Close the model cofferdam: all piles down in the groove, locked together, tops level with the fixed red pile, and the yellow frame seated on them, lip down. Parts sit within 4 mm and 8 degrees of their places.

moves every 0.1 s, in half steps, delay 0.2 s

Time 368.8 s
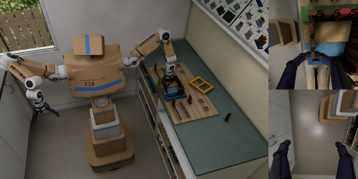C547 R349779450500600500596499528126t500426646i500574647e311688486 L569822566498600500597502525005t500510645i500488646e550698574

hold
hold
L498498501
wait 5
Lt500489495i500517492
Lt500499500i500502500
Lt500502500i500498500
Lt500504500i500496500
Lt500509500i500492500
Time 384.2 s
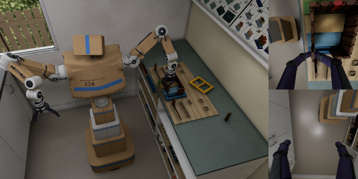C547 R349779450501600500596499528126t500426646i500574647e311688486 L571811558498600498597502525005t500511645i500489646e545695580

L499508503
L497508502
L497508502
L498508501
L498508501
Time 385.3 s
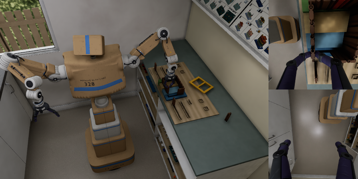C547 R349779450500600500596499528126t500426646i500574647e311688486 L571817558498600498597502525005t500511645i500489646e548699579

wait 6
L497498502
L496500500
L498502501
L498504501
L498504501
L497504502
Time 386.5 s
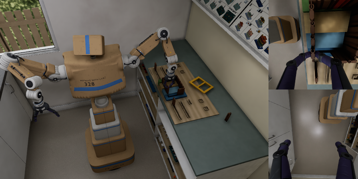C547 R349779450500600500596499528126t500426646i500574647e311688486 L571817558498600498597502525005t500511645i500489646e549700579

L498502504
L498502501
L498504501
L498504501
L499504503
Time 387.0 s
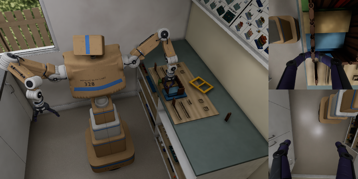C547 R349779450500600500596499528126t500426646i500574647e311688486 L571819558498600498597502525005t500511645i500489646e549701579

L498504501
L498504501
L498502501
L498502501
hold
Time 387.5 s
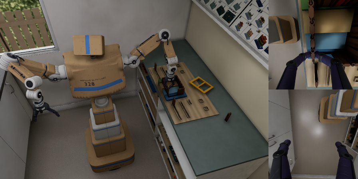C547 R349779450500600500596499528126t500426646i500574647e311688486 L571821558498600498597502525005t500511645i500489646e550702579

L498500501
L499500503
hold
L497500502
hold
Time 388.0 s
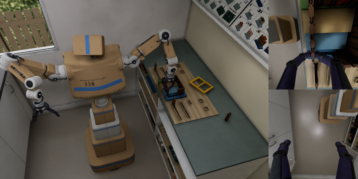C547 R349779450500600500596499528126t500426646i500574647e311688486 L571822558498600498597502525005t500511645i500489646e551703579

L499498503
hold
hold
L498498501
hold
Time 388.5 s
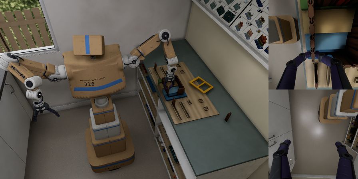C547 R349779450501600500596499528126t500426646i500574647e311688486 L571822558498600498597502525005t500511645i500489646e551703579

hold
Lt500482491i500527485
Lt500492497i500513495
Lt500501500i500499500
Lt500503500i500498500
Lt500504500i500496500
Lt500509500i500492500
Lt500509500i500492500
Lt500506500
hold
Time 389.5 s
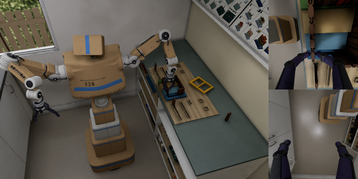C547 R349779450500600501596499528126t500426646i500574647e311688486 L571822558498600498597502525019t500518646i500482646e551703579

Li500499500
hold
L497492502
L497486502
L498476501
L498468501
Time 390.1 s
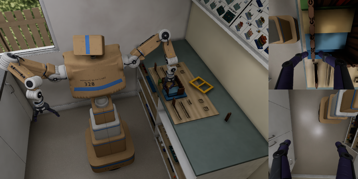C547 R349779450500600500596499528126t500426646i500574647e311688486 L571821558498600498597502525027t500522646i500478646e551703579

L497464502
L497464502
L498474501
L499488503
hold
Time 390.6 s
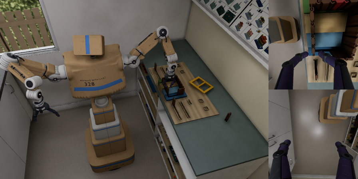C547 R349779450500600500596499528126t500426646i500574647e311688486 L571813558499600498597502525027t500522646i500478646e546697580

hold
hold
hold
B501500500
B505503500
B511507500
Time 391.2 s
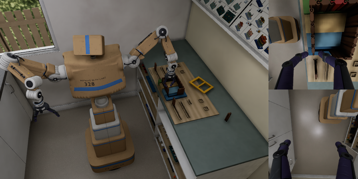C547 R349779450500600500596499528126t500426646i500574647e311688486 L571813558498600498597502525027t500522646i500478646e546696580

L502498499 B518512500
B525516500
B531520500
B536523500
B541527500
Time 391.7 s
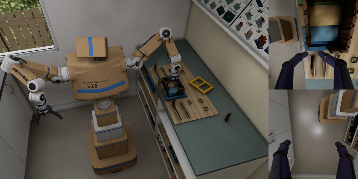C547 R356779443501600500596499528126t500426646i500574647e318688480 L579813551498600498597502525027t500522646i500478646e552696574

B546530500
B548531500
B552533500
B553534500
B552533500
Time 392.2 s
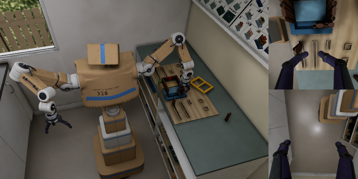C547 R377779425501600500596499528126t500426646i500574647e337688463 L599813532498600498597502525027t500522646i500478646e572696556

B552533500
B550532499
B546530499
B541526500
B537523500
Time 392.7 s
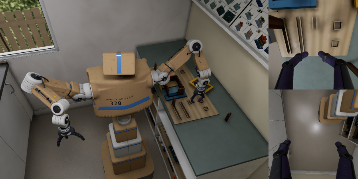C547 R401779403500600501596499528126t500426646i500574647e361688441 L624813510498600499597502525027t500522646i500478646e596696534

B532521500
B526517500
B519512500
B512507500
hold
